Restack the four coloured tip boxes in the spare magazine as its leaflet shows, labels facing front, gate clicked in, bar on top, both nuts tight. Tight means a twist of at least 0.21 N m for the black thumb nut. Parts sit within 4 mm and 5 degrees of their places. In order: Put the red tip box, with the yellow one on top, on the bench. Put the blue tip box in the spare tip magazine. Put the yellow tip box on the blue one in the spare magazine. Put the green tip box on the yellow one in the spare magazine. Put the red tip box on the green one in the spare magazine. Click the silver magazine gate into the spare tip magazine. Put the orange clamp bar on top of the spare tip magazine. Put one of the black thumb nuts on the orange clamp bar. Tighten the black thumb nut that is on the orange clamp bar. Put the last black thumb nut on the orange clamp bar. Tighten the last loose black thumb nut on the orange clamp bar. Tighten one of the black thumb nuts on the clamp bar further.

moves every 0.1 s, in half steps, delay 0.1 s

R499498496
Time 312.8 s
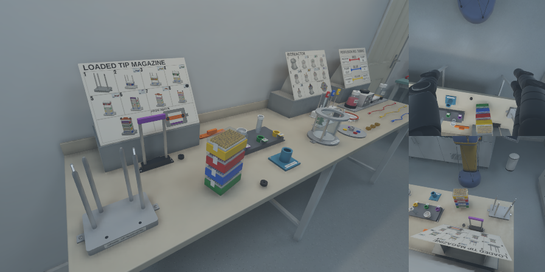C530 R626537310500600500422500438152t500408677i515590678m485590678e733448333

B501500500
B505500502
B510500504
B514500505
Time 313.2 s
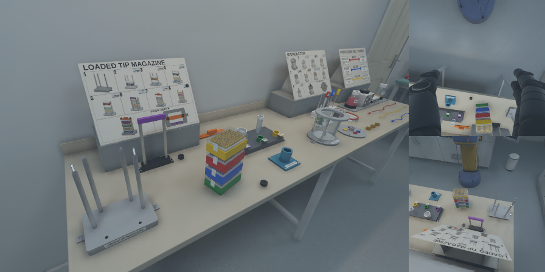C530 R625536310500600500422500437152t500408677i515590678m485590678e732448333

B519500506
B524501508
B529501510
B533501512
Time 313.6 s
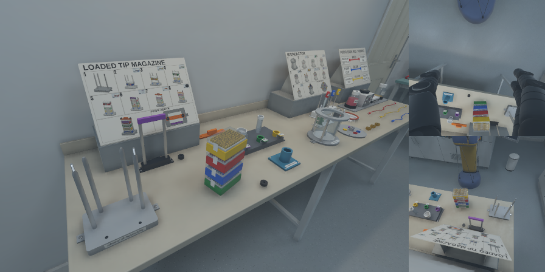C530 R616537315500600499423500436152t500408677i515590678m485590678e724448339

B537500513
B541501515
B544501516
B547501517
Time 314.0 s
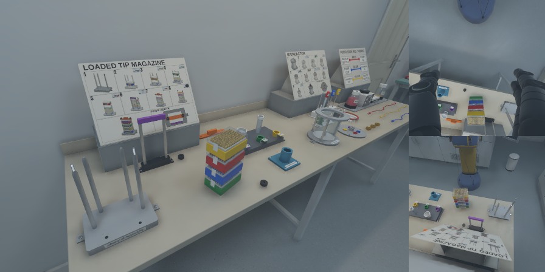C530 R601537322500600499426500433152t500408677i515590678m485590678e709448349

B550501518
B552501518
B554501519
B555502520
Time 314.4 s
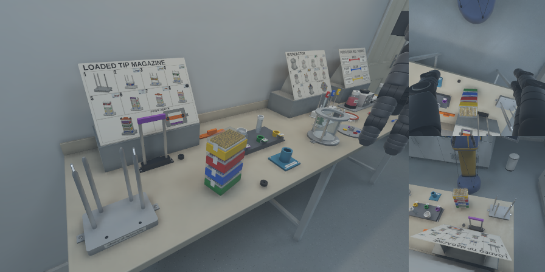C530 R578537331500600500430500428152t500408677i515590678m485590678e681448366

B556502520
B558502520
B558501520
B557501520
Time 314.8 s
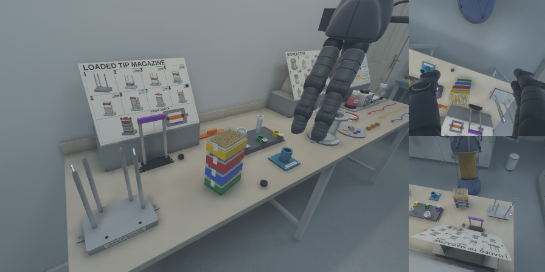C530 R557537338500600500434500425152t500408677i515590678m485590678e661448377

B556502520
B555502520
B553501519
B552501518
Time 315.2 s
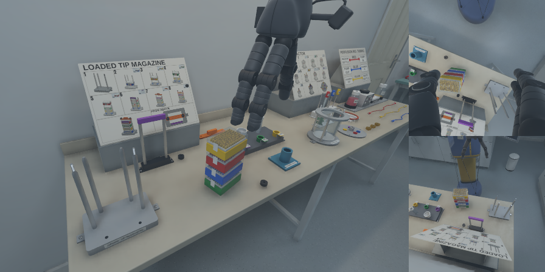C530 R530537345500600500439500421152t500408677i515590678m485590678e629447392

B549501517
B546501517
B543501516
B540501514
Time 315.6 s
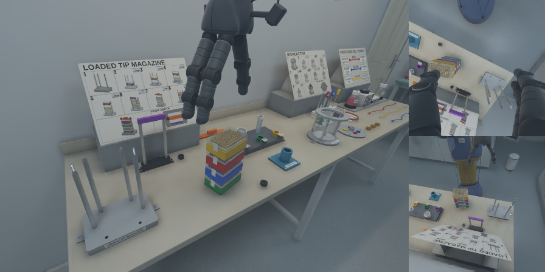C530 R512537349500600500442500418152t500408677i515590678m485590678e612448399

B536501512
B531501511
B527501510
B523500508
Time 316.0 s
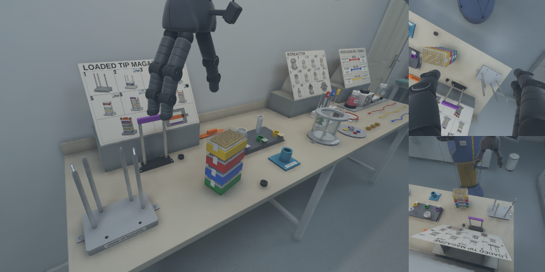C530 R496537352501600500445500416152t500408677i515590678m485590678e591447407

B518500506
B513500505
B508500503
hold
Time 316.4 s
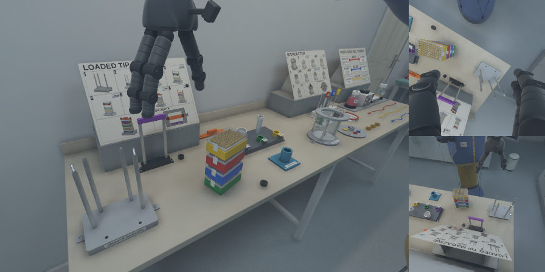C530 R490537353501600500447500415152t500408677i515590678m485590678e584447409

hold
R502498498
R505504503e503500503
R508508509500496500500e513492503
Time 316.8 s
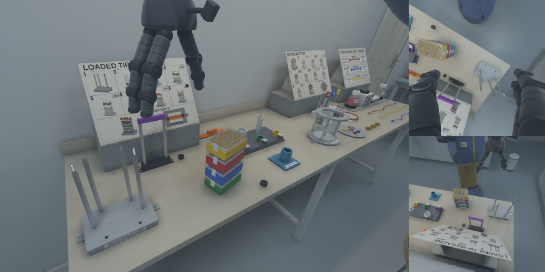C530 R490537353500600500447500415152t500408677i515590678m485590678e583447409

R510508510500488500500t500504501i500497501m500497501e522480497
R512508510500478500500t500503500i500497500m500497500e528470490
R517508513500468500500t500504500i500496500m500496500e537458484
R523510520500462502500t500507499i500493499m500493499e546454484
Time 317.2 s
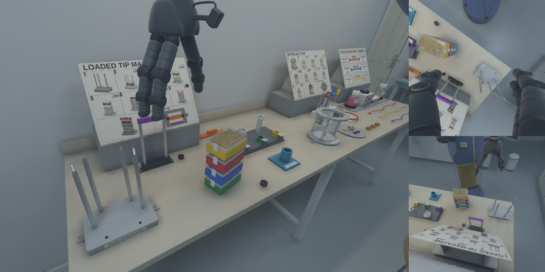C530 R493540356501600500460500408152t500412677i515587679m485587679e590441407

R529512529500462502500t500504499i500496499m500496499e545470501
R534516536500462500500t500506500i500494500m500494500e540492522
R540520545500462500500t500508500i500495500m500495500e541504536
R546524551500462500500t500509500i500491500m500491500e546506541
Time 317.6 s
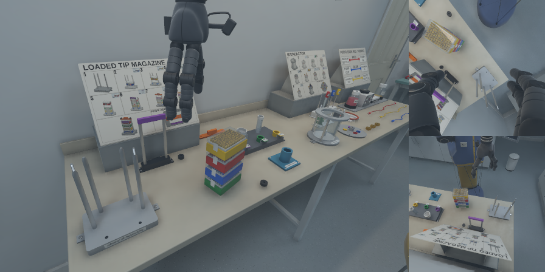C530 R498543362501600500483500401139t500419677i515580678m485580678e597436408

R553530556500460500500t500508500i500490500m500490500e551510546
R556534560500460500500t500506500e553512548
R559538563500460500500t500506500i500495500m500495500
R558540561502462500500t500506500i500495500m500495500
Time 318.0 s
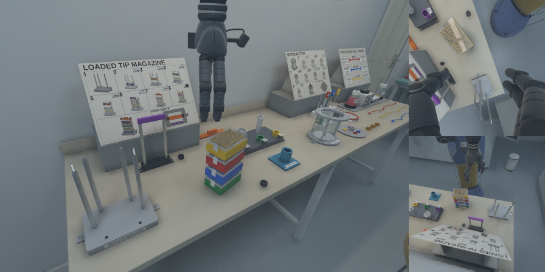C530 R509550375500600499512499401118t500429677i515570678m485570678e608438417

R556546560502462500500t500505500i500495500m500495500
R551548555502462500500t500500499i500496500m500496500e546522541
R545548550500462500500t500500499m500497500e538520535
R540546543500462500500t500497500i500499500m500499500e532522534
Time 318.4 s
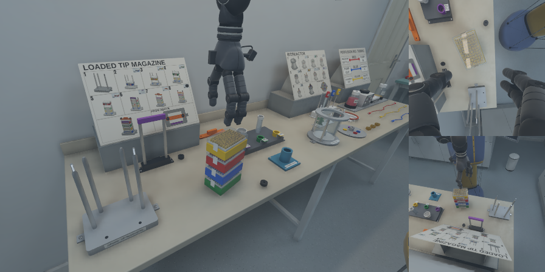C530 R520560388500600500539500408109t500433677i515565678m485565678e619442426

R531544532502462500500t500503501i500496500m500496500e519538541
R523542524502464500500t500502500i500499500m500499500e510550545
R514534515502468500500t500504500i500498500m500497500e503540534
R510526510500472500500t500501500i500501500m500501500e502522520
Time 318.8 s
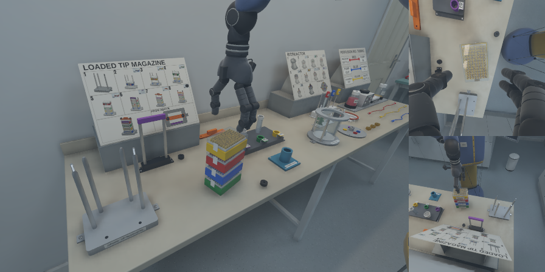C530 R526569395500600499563500422105t500435677i515563678m485562678e624448434

R506520501500482500500
R503514497502490500500t500499500
R502508498
hold
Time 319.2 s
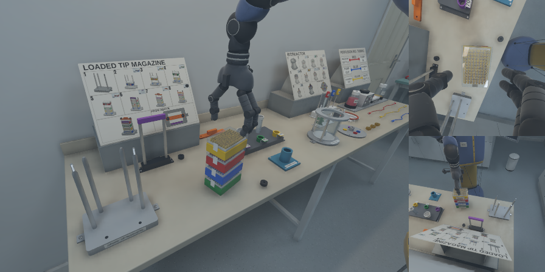C530 R527574396500600500572500430105t500435677i515563678m485563678e623451436

hold
hold
hold
hold
R499496494
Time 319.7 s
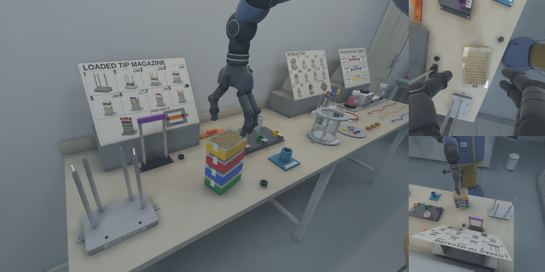C530 R528574396500600500572500430106t500435677i515563678m485563678e624451436

hold
R501496494
R501496496
hold
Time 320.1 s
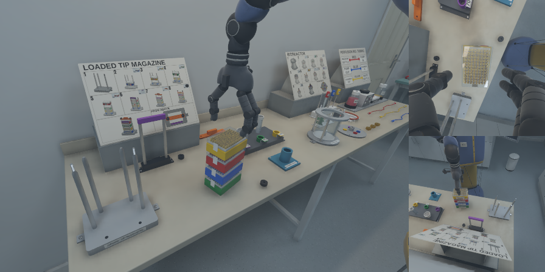C530 R527574396500600500572500430106t500435677i515563678m485563678e623451436

hold
R502508500
R502522502t500501500
R500544502
R500560502498500502500t500502500i500498500m500499500e486564540
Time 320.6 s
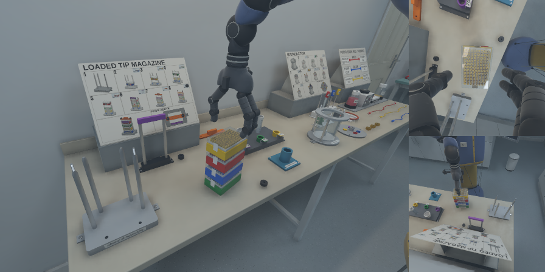C530 R528577396500600500571500430105t500435677i515563678m485563678e622454438

R500572502t500504500m500497500e483576547
R502578502t500501500m500498500
R500576498t500502500i500498500m500498500
R501572496t500499500
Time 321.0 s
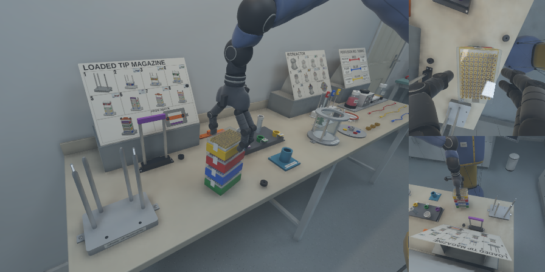C530 R528593397500600499571500430101t500438677i515561678m485561678e617467445

R501556496t500501500i500498500m500498500
R502538498i500499500m500499500e487522507
R502518498t500502500i500498500m500498500
Rt500501500i500499500m500499500
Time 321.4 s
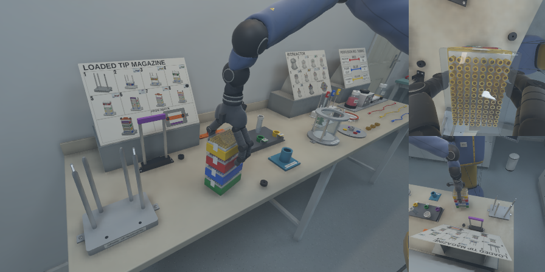C530 R528604397500600499571500430099t500438677i515560678m485560678e614471446

hold
R500498498t500502500i500497500m500497500
Rt500510500i500489500m500489500
Rt500511500i500488500m500488500
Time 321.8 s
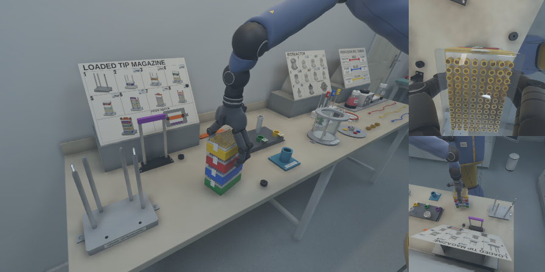C530 R528604397499600499571500430095t500440677i515558678m485558678e614471446

Rt500509500i500488500m500488500
Rt500509500i500490500m500501500
Rt500505500i500497500m500496500
Rt500513498i500492499m500490499
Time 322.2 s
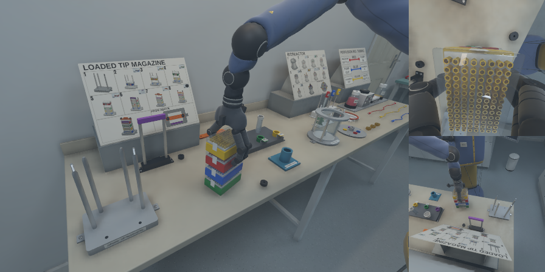C530 R527604397499600499571500430078t500448677i515548678m485550678e614471446

Rt500521497i500485498m500482498
Ri500484498
Rt500522496i500482497m500481497
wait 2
R501484496
R499474496502502500500
R497472497502504500500
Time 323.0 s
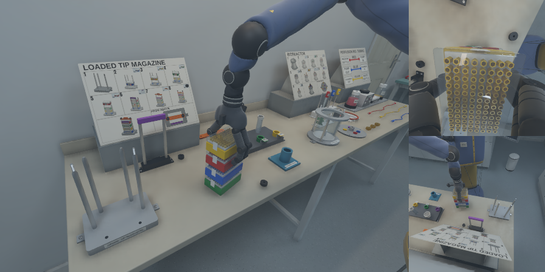C530 R527602397499600500571500430076t500449677i515547678m485548678e615470446

R497480497500510500500
R497484497500518500500
R495482497500526500500
R490480494500534500500
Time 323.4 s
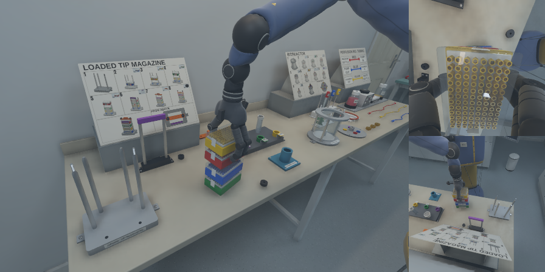C530 R527599397499600500564500424076t500449677i515548678m485548678e615470446

R486478493500540500500e493498495
R485478495500540500500e490496494
R483476496500540500500e488498492
R480478494500540500500e487502495
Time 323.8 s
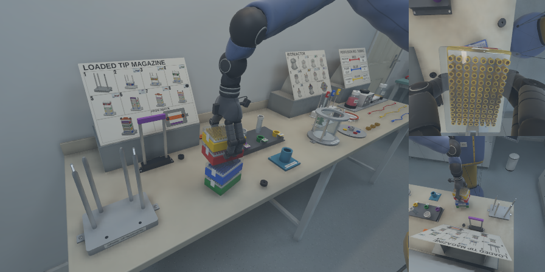C530 R524595396499600500541500409076t500449677i515548678m485548678e614469445

R478480492500540500500e485504495
R474482493500540500500e480504494
R474484495500540500500e480504494
R472486496500540500500e478506494
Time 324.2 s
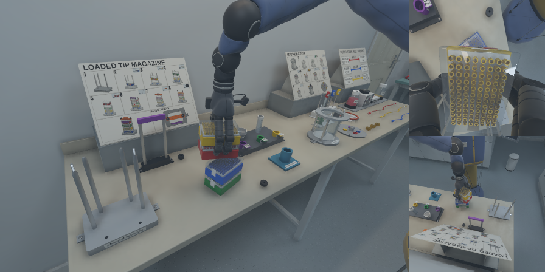C530 R518592395500600500509500400076t500449677i515548678m485548678e610468443

R470488494500540500500e476508495
R470492494500540500500e474510493
R468492495500540500500
R466496495500540500500
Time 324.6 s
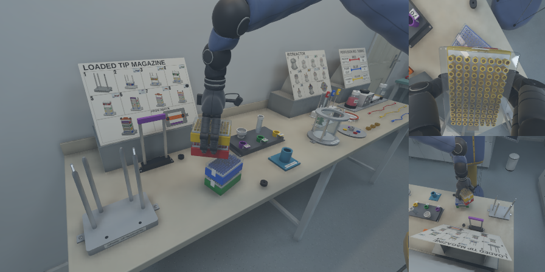C530 R512591395500600500483500401076t500449677i515548678m485548678e606469441

R466498495502540502500
R466504495502540502500
R466504495500540500500e470516492
R469508497500540500500e470518494
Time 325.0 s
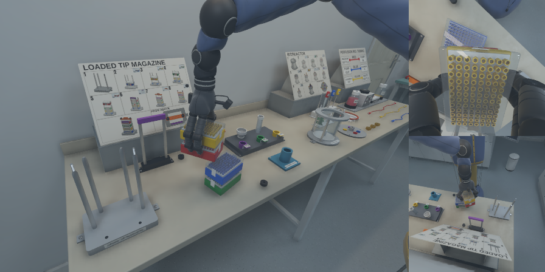C530 R505591395500600501455501411076t500449677i515548678m485548678e600471440

R467512497500540500500e470520494
R469514497500540502500
R469518497500540502500
R471520498500540502500
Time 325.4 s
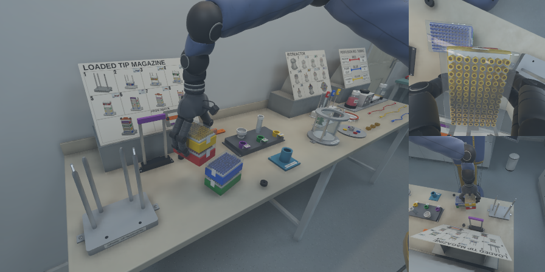C530 R498595395500600500431500428076t500449677i515548678m485548678e593475438

R473522498500540500500
R475524499500540500500
R475526499500540500500e472528496
R478528501500540500500
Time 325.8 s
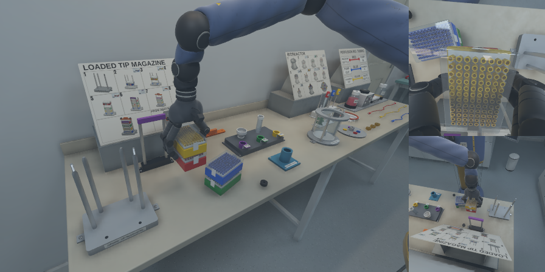C530 R492600395501600500413501450076t500449677i515548678m485548678e588481438

R479530498502540502500
R484532499502540502500
R485532499500540500500
R486532501500540500500
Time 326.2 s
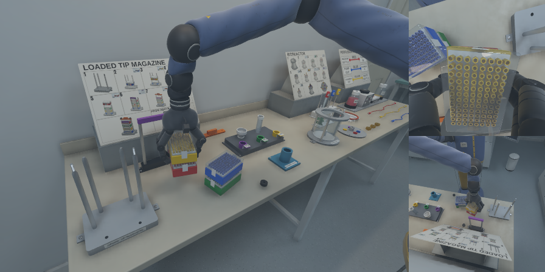C530 R488608395501600500402501478076t500449677i515548678m485548678e583487437

R490532500500540502500e484534503
R492534500500540502500e489532504
R494532501500540502500e489532504
R496532501500540500500
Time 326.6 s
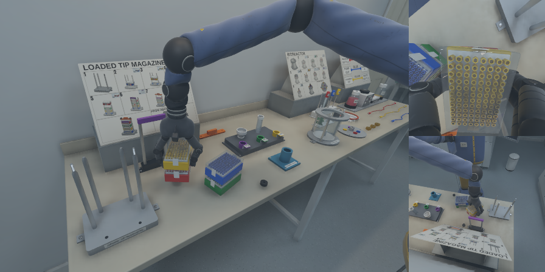C530 R486615396501600500400501507076t500449677i515548678m485548678e580493438

R498530500500540500500
R500528502500538500500
R500522500500536502500
R502516498500528502500
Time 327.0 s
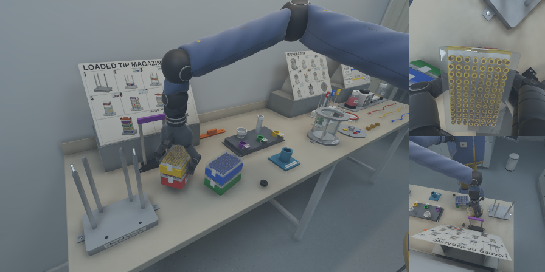C530 R485622397501600500406501535076t500449677i515548678m485548678e578500439

R502512498500520500500
R502514498500510500500
R502516498500504500500
R502510498
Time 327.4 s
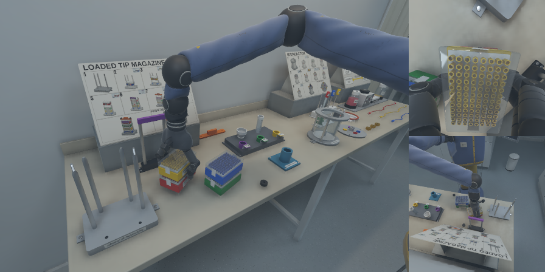C530 R486626397501600499412501547076t500449677i515548678m485548678e578505441

R502502498
R502496498
Re497496497
hold
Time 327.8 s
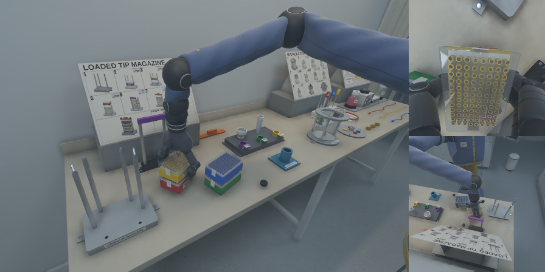C530 R486627397501600499412501547076t500449677i515548678m485548678e578505441

hold
hold
R502500500
R502504500
R502506500
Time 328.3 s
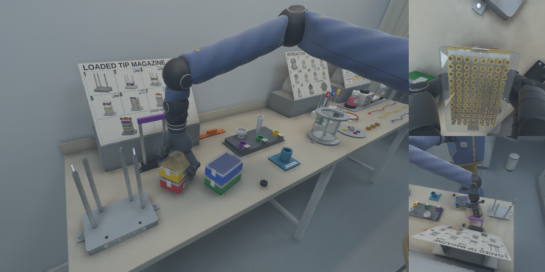C530 R486627397501600499412501547076t500449677i515548678m485548678e578505441

R500504500
R502496498
hold
R499496496
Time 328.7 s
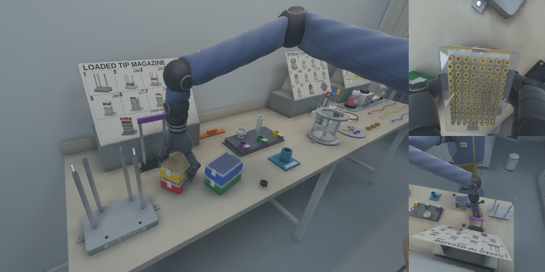C530 R486628397501600499412501547076t500449676i515547678m485548678e578506441

hold
hold
hold
R500494498t500518498i500486499m500487499
Rt500507500i500495500m500495500
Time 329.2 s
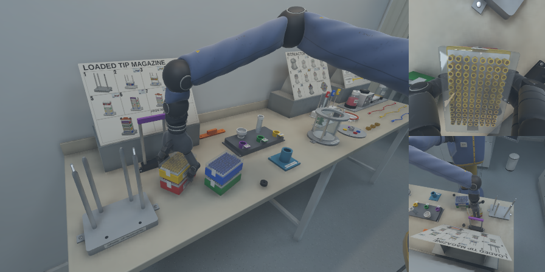C530 R486628397501600499412501547076t500449676i515547678m485548678e578506441

R502494498t500499500i500501500m500501500
R502494498t500498500i500502500m500502500
R502492498t500497500i500503500m500503500
R500488498t500496500i500504500m500504500
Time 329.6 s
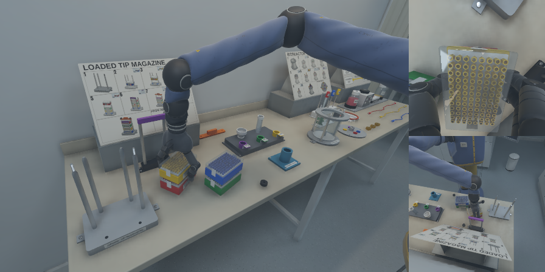C530 R486628397501600499412501547082t500446677i515550678m485550678e578505441

R502476498t500490500i500511500m500511500
R502460498i500512500m500511500
R501432496
R501410496e510448490
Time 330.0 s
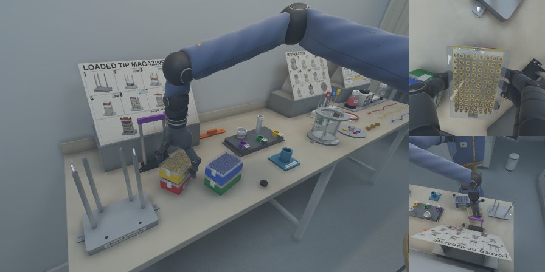C530 R486620397501600499412501547102t500437677i515561678m485561678e580501441

R499404496e508424478
R499416496e507424476
R502444498500496500500e505454485
R506468501500490500500t500497500i500503500m500503500e507478494
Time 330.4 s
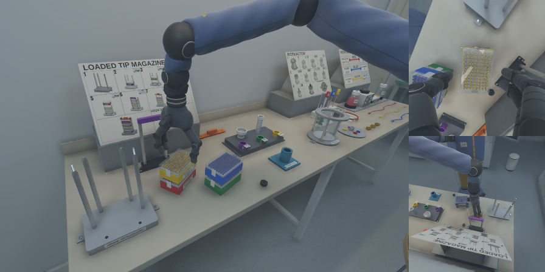C530 R486603397500600500411500546103t500436677i515562678m485562678e582487437

R513474501500480498500t500496500i500504500m500504500
R516466501500470500500t500497500i500502500m500503500
R527460500502464500500t500494500i500506500m500507500
R539462502502460500500t500497500i500503500m500503500
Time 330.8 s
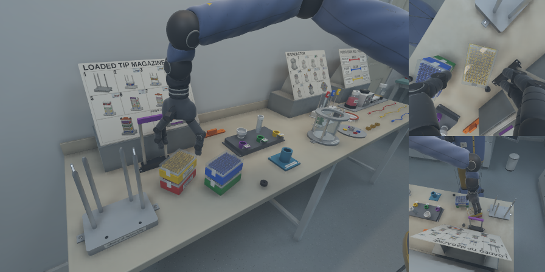C530 R488598398500600500405500531110t500433677i515565678m485565678e585483437

R548464504500460500500t500491500i500509500m500509500
R554470505500460500500t500498500i500503500m500502500e549476518
R559480506500460500500t500490500i500510500m500510500e548478516
R562488505500460498500t500498500i500502500m500502500
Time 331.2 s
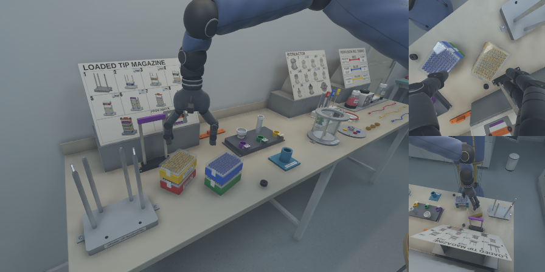C530 R498592399500600500400500502124t500426677i515573679m485572678e594477440

R564498505500460498500t500494500i500509500m500510500
R562508505500460500500t500494500
R559518506500460500500t500493500
R552524505500460498500i500502500e535506519
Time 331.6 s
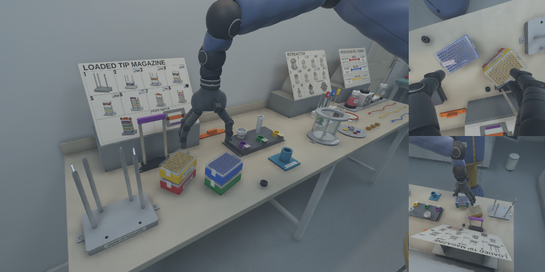C530 R511593401499600500404499473143t500417677i515582679m485583678e605475445

R544530503502460498500
R535532501502462500500
R525532501500464500500
R517528502500468500500
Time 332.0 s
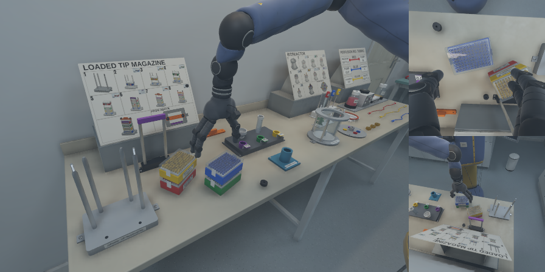C530 R520600402499600500417500444146t500415677i515584678m485583678e612478449

R510522500500480500500
R505514497500490500500
R501506496
hold
